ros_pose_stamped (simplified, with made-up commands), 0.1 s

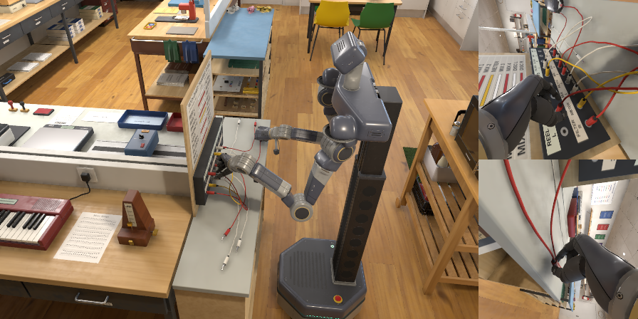R 399 -363 20, 7 -71 -70, 100 -1 10, 0, tips 14 36 124, 16 59 125, 6 44 63, -10 42 56, -22 41 51. L 559 142 171, 70 -1 -71, 1 100 0, 13, tips 15 -27 125, 15 -67 125, 7 -44 69, -10 -40 63, -22 -40 57. Base. Camera 316 1390 1222, 9 -79 -61, -99 -11 -1
right_pose: {position: {x: 0.3987, y: -0.3628, z: 0.0204}, orientation: {x: 0.668, y: 0.637, z: -0.239, w: 0.302}}
right_gripper: {position: 0.0003}
right_thumb: {thumb_x: 0.0140, thumb_y: 0.0364, thumb_z: 0.1236}
right_index: {index_x: 0.0160, index_y: 0.0592, index_z: 0.1248}
right_middle: {middle_x: 0.0063, middle_y: 0.0441, middle_z: 0.0631}
right_ring: {ring_x: -0.0103, ring_y: 0.0418, ring_z: 0.0561}
right_little: {little_x: -0.0217, little_y: 0.0413, little_z: 0.0512}
left_pose: {position: {x: 0.5587, y: 0.1421, z: 0.1711}, orientation: {x: 0.007, y: 0.925, z: -0.003, w: 0.381}}
left_gripper: {position: 0.0132}
left_thumb: {thumb_x: 0.0153, thumb_y: -0.0272, thumb_z: 0.1245}
left_index: {index_x: 0.0155, index_y: -0.0667, index_z: 0.1252}
left_middle: {middle_x: 0.0066, middle_y: -0.0442, middle_z: 0.0693}
left_ring: {ring_x: -0.0096, ring_y: -0.0402, ring_z: 0.0626}
left_little: {little_x: -0.0219, little_y: -0.0400, little_z: 0.0568}
base: {forward: 0.0000, left: 0.0000, turn_left: 0.000}

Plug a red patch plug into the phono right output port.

right_pose: {position: {x: 0.3986, y: -0.3436, z: 0.0554}, orientation: {x: 0.633, y: 0.671, z: -0.244, w: 0.299}}
right_gripper: {position: 0.0000}
right_thumb: {thumb_x: 0.0166, thumb_y: 0.0439, thumb_z: 0.1216}
right_index: {index_x: 0.0170, index_y: 0.0522, index_z: 0.1228}
right_middle: {middle_x: 0.0063, middle_y: 0.0445, middle_z: 0.0626}
right_ring: {ring_x: -0.0103, ring_y: 0.0437, ring_z: 0.0551}
right_little: {little_x: -0.0217, little_y: 0.0422, little_z: 0.0503}
left_pose: {position: {x: 0.5458, y: 0.1433, z: 0.1732}, orientation: {x: 0.005, y: 0.925, z: -0.002, w: 0.381}}
left_gripper: {position: 0.0130}
left_thumb: {thumb_x: 0.0153, thumb_y: -0.0273, thumb_z: 0.1247}
left_index: {index_x: 0.0152, index_y: -0.0670, index_z: 0.1252}
left_middle: {middle_x: 0.0066, middle_y: -0.0442, middle_z: 0.0708}
left_ring: {ring_x: -0.0096, ring_y: -0.0402, ring_z: 0.0638}
left_little: {little_x: -0.0216, little_y: -0.0399, little_z: 0.0575}
base: {forward: -0.0001, left: 0.0000, turn_left: 0.000}
